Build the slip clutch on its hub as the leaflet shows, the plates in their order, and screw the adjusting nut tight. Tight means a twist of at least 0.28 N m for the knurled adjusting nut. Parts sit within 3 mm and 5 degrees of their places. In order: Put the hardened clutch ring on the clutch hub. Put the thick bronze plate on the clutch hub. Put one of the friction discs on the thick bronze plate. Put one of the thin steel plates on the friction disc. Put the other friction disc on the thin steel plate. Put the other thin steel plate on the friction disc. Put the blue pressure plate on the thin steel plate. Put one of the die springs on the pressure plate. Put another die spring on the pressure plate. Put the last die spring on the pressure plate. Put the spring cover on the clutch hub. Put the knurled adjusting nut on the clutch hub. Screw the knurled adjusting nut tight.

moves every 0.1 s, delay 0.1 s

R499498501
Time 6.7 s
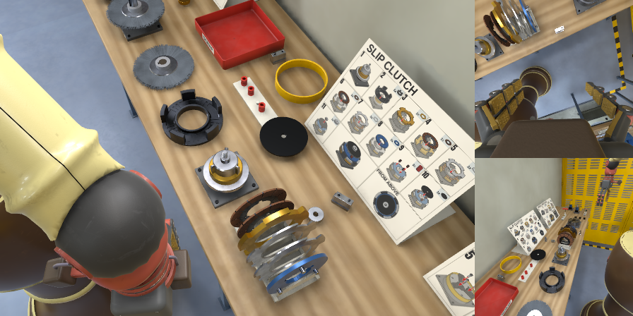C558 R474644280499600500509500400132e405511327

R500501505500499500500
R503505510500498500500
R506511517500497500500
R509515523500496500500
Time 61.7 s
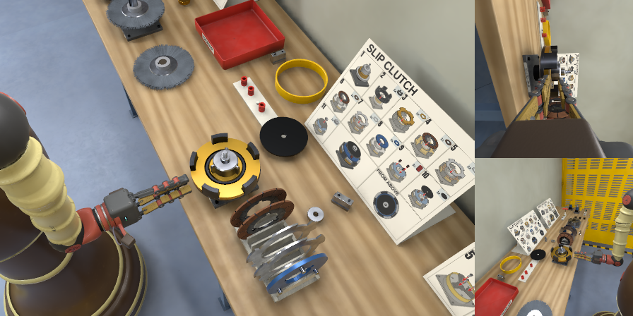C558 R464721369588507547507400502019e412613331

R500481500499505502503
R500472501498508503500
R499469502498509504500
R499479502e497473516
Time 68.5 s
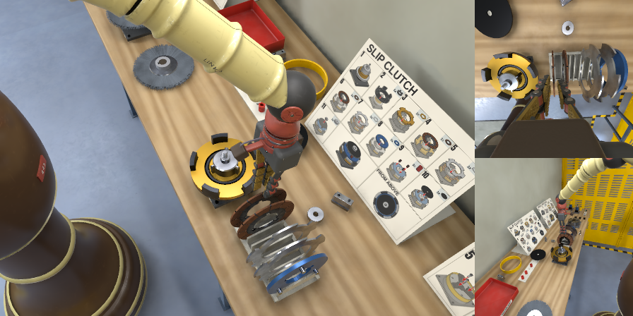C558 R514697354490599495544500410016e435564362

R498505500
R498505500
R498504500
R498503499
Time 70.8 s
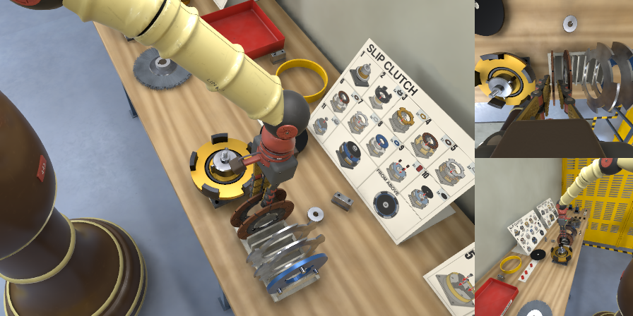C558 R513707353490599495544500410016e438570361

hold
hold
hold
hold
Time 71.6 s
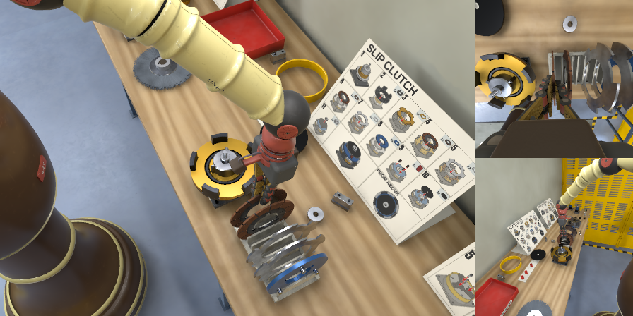C558 R513707353490599495544500410003e438570361

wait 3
R498492500
R498484500
R499474499
R498468499
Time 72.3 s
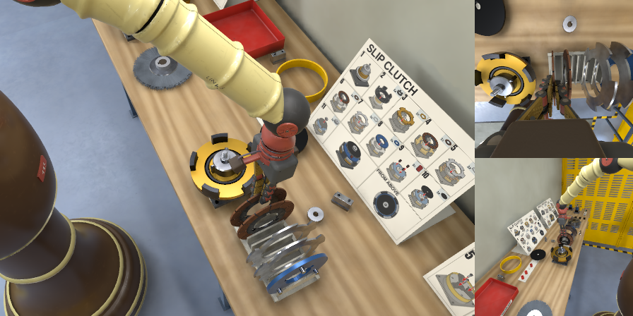C558 R513703353490599495544500410003e436567361

R499463499
R500460500
R500458501
R500456501
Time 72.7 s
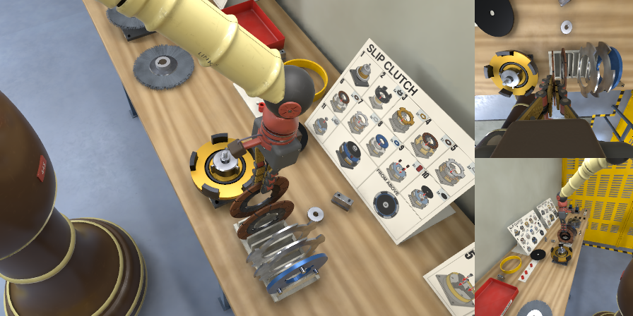C558 R513690353490599495544500410003e433559361

R499455501
R498456500
R498463499500498500500
R499472499500496499500
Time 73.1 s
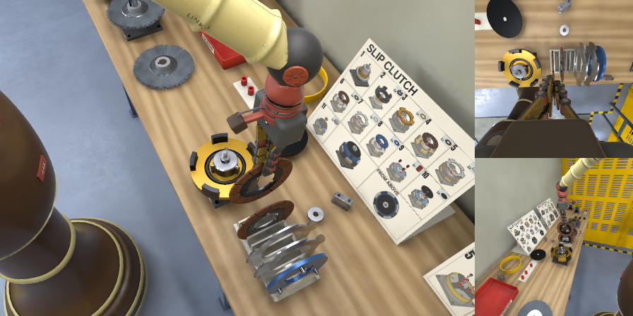C558 R513670353490599495544500410003e426548362

R498483500501492499500
R498488501501488498500
R497491501501486497500
R495491502501486497500
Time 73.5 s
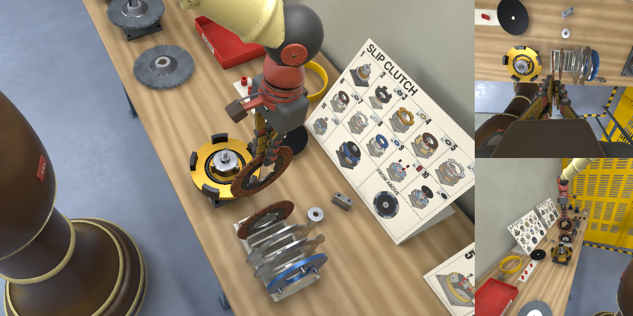C558 R513664353493600495554500416003e424545362

R495491503501486497500
R495492503500486497500
R496494503500487497500
R495496503501487497500
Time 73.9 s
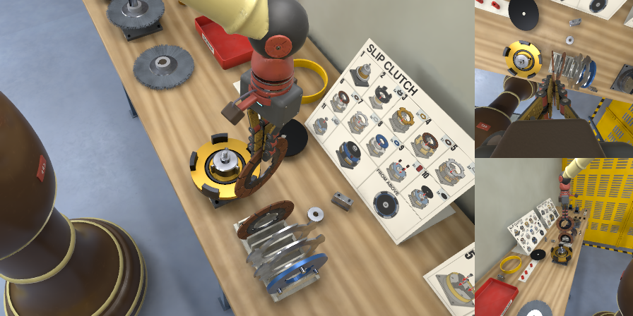C558 R511662355499600495572497431003e418539363

R495496503501486497500
R495496502500486497500
R494497502499487496500
R493499502499487495500
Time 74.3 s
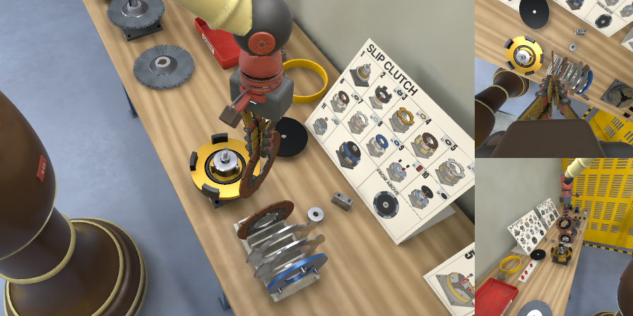C558 R510661356504600496583494445003e415537363

R492499503498487494500
R492498502498488493500
R491499502498488494500
R491499502498487494500
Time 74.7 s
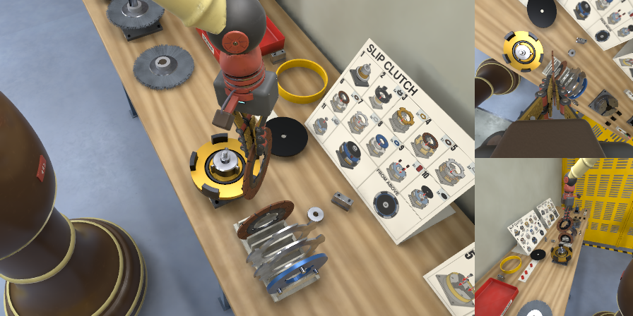C558 R507662357515599495592484464003e408532364

R490500502498487494500
R490500502498488494500
R490501502498488494500
R490501502498488493500
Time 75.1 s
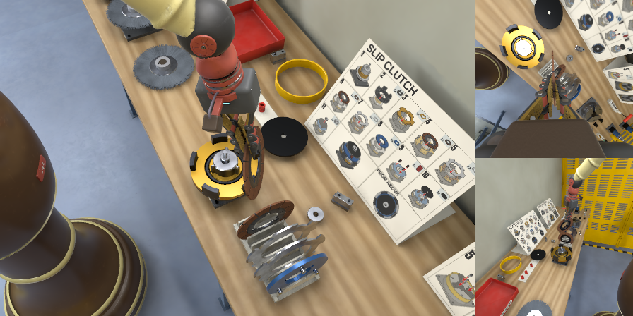C558 R504663358524597496595476480003e404530364

R489503502499491491500
R489503502499495489500
R489505502499498487500
R489506503500499486500
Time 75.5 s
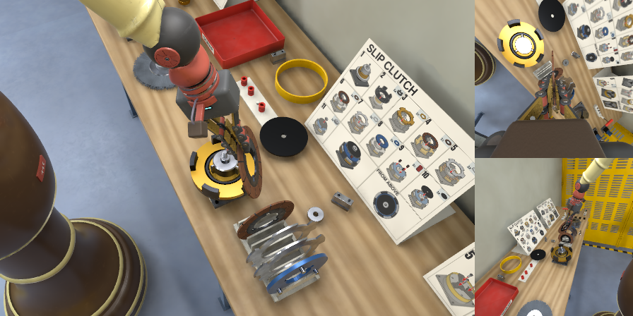C558 R500665359537593497593463494003e397528364

R489508503500500486500
R489509503499500486500
R488511504500499486500
R487512504500499486500
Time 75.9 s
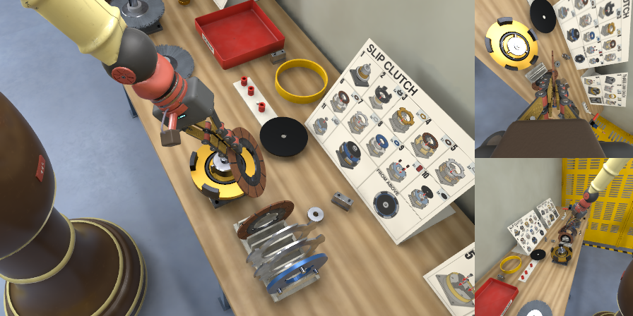C558 R495669361558581496581442495003e391530365

R487512505500499486500
R487511504500499486500
R488509505500499486500
R489506505500499486500
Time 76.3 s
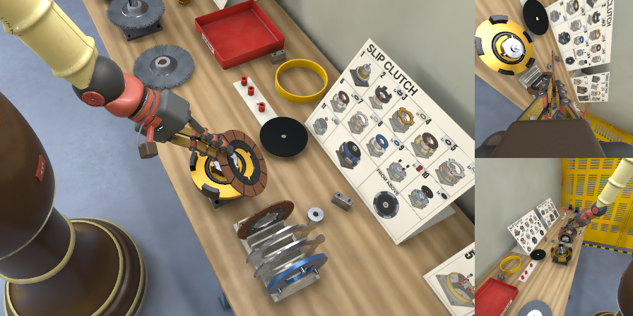C558 R490675363574567497567426497003e392536366

R488503505500499486500
R488501505500499486500
R489500505500499485500
R490501505500498485500
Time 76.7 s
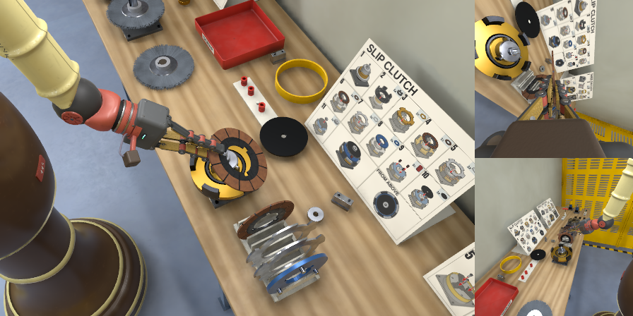C558 R486677366585553498553415498003e393542366

R491504505501496487500
R492507505501493489500
R493508505502491490500
R493511506502490490500
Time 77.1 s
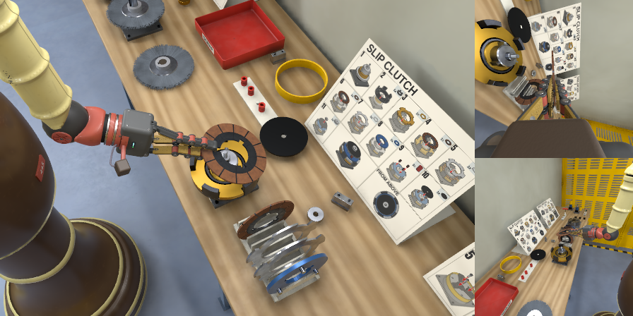C558 R482680369594534505534406501003e399555364

R494513507502489490500
R494515507502489490500
R494517506502490490500e520543482
R493519506502490490500
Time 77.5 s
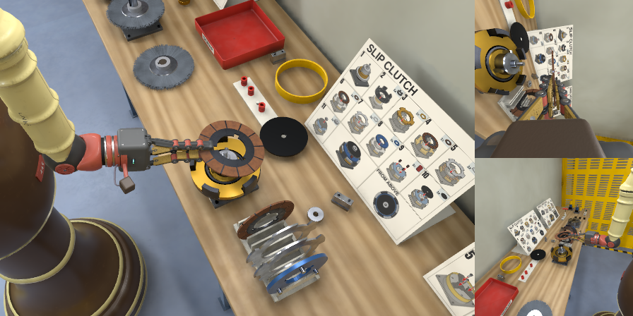C558 R481685372596521520521402502003e404567358

R494523508502489490500
R495524509502489491500
R495531508502489493500
R496534506502490494500
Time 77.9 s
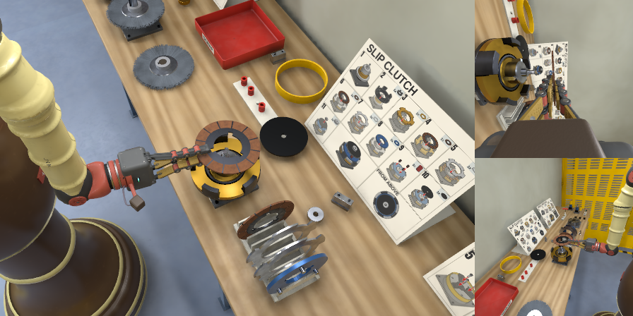C558 R478695375593507535507400501003e410586351

R497533504501494497500
R498528501500498501500
R498519501499500502500
R498512501
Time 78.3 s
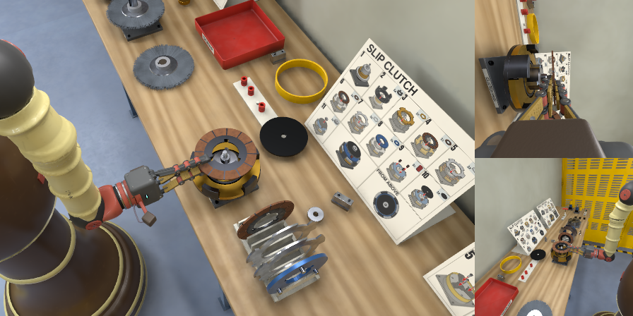C558 R478709377590502544502400499003e413604346

R498506500e507508500
R499501500
hold
hold
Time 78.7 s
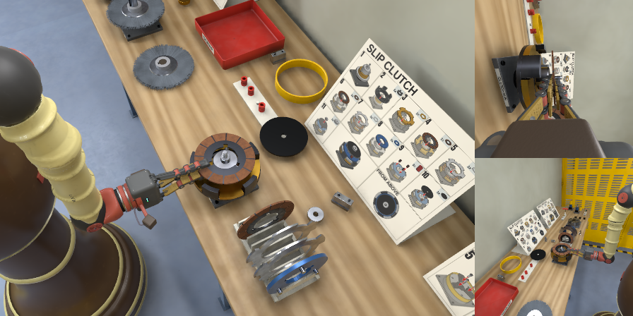C558 R477713377590504544504400500003e415607346

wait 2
R499498500
R499499500
R499500500500501499500
R498501500
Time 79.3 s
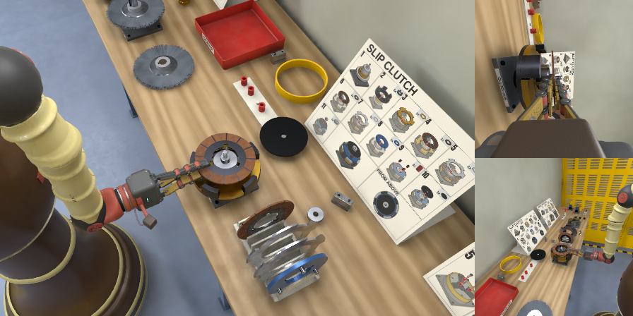C558 R477713377590504544504400500003e415607346

R498501501500501499500
R498501501
R499501501
R499502500
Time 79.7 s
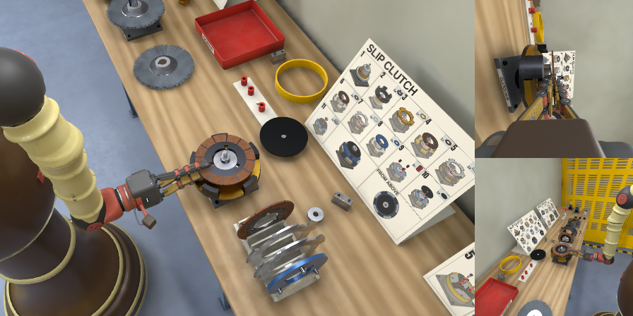C558 R477715378590503543503400501003e415609347

R499502500
R498502499
R498502499
R498503499
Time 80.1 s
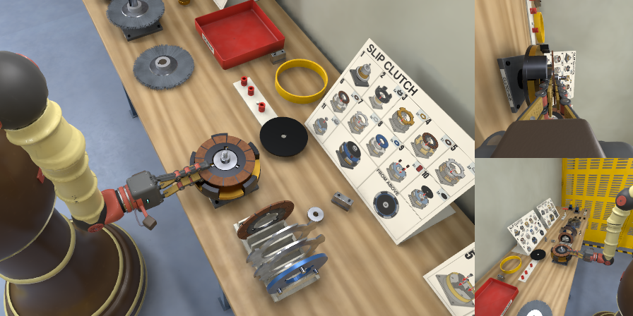C558 R477716378590503543503400500003e415611347

R498503500
R498502500
R499498500500500500500
R498495499
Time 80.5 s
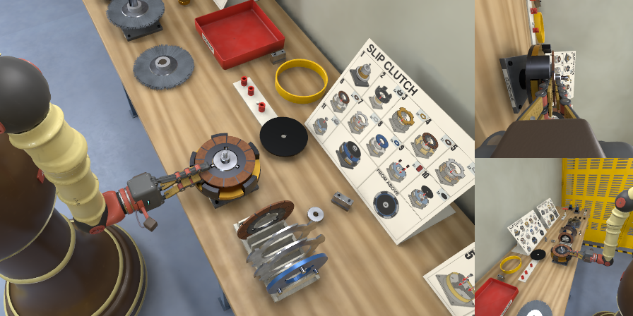C558 R477718378590502543502400500003e415613347

hold
hold
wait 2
R498498500500501500500
R498497500
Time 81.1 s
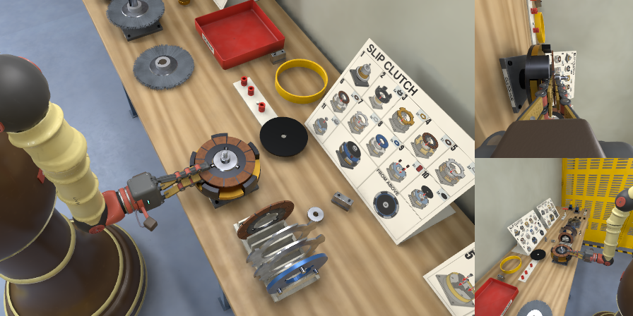C558 R477717378590503543503400500003e415611347

R498497500500501500500
hold
hold
R499499500
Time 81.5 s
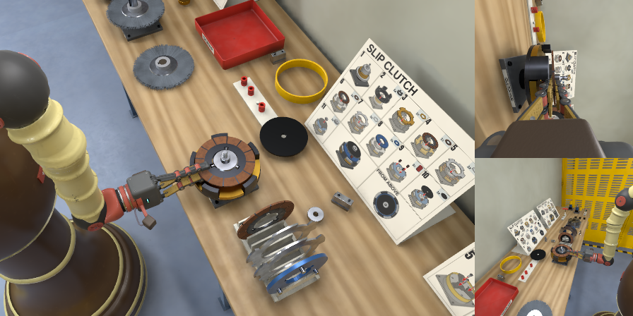C558 R477717378591504542504400501003e415611347

hold
R499500500
R499500499500500500500
R499501500
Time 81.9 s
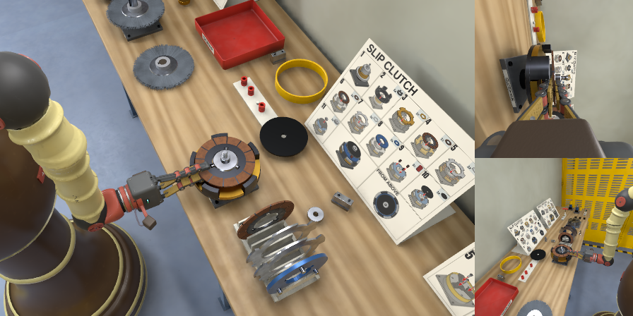C558 R477718378591503542503400501003e415612347

R499501500
hold
hold
hold
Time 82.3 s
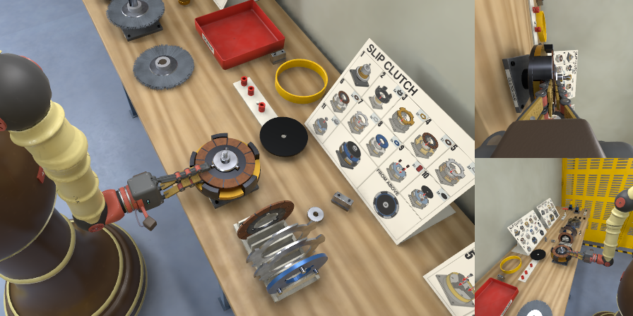C558 R477719378591504542504400501003e415612347

R499497500500500500514
R499497500500500500504
R499497499
R499497499
